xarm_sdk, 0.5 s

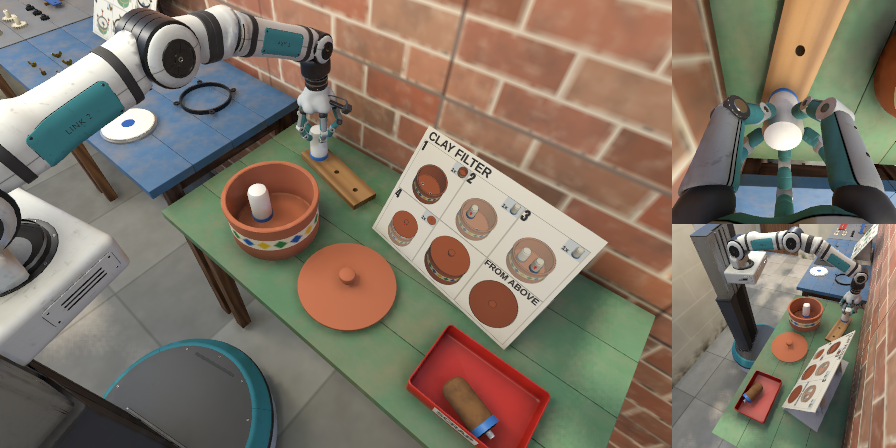R 781 -117 110, 0 0 -100, -46 89 0, 46, tips 0 -29 147, 27 -8 146, 18 24 146, -19 28 146, -31 -10 146. Base. Camera 14 -578 805, 55 29 -78, 47 -88 0
arm.set_servo_cartesian([780.6, -117.3, 110.3, 179.9, -0.2, -152.8])
arm.set_gripper_position(246)
arm.move_thumb(0.0, -29.0, 146.5)
arm.move_index(26.8, -8.5, 146.2)
arm.move_middle(17.9, 24.4, 145.9)
arm.move_ring(-19.1, 27.5, 146.4)
arm.move_little(-31.1, -9.8, 146.1)
base.move(0.0, 0.0, 0.0)

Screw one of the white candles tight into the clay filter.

arm.set_servo_cartesian([781.5, -116.2, 146.2, 180.0, -0.2, -152.8])
arm.set_gripper_position(166)
arm.move_thumb(0.0, -1.8, 130.8)
arm.move_index(-5.6, 1.7, 124.7)
arm.move_middle(-3.0, -4.3, 124.1)
arm.move_ring(2.4, -3.6, 124.5)
arm.move_little(4.3, 1.7, 124.3)
base.move(-0.2, 0.1, 0.0)
